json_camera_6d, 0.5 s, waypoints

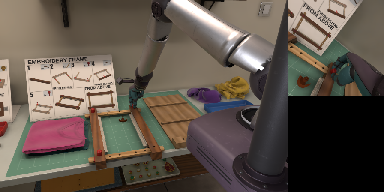R -51 45 1110, -3 91 42, -27 -41 87, 9, tips 15 33 124, 24 59 125, 7 55 125, -10 43 56, -22 42 51. Base. Camera 538, 2 -92 -40
{"arm": {"position": [-0.051, 0.045, 1.110], "rotation": [-0.961, 0.090, -0.261, -0.275, -0.413, 0.868], "gripper": 0.009, "thumb": [0.015, 0.033, 0.124], "index": [0.024, 0.059, 0.125], "middle": [0.007, 0.055, 0.125], "ring": [-0.010, 0.043, 0.056], "little": [-0.022, 0.042, 0.051]}, "base": [0.000, 0.000, 0.000]}

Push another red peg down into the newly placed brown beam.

{"arm": {"position": [-0.051, 0.046, 1.110], "rotation": [-0.961, 0.090, -0.261, -0.275, -0.413, 0.868], "gripper": 0.026, "thumb": [0.015, 0.023, 0.124], "index": [0.024, 0.069, 0.125], "middle": [0.007, 0.069, 0.125], "ring": [-0.010, 0.042, 0.058], "little": [-0.022, 0.041, 0.053]}, "base": [0.000, 0.000, 0.000]}
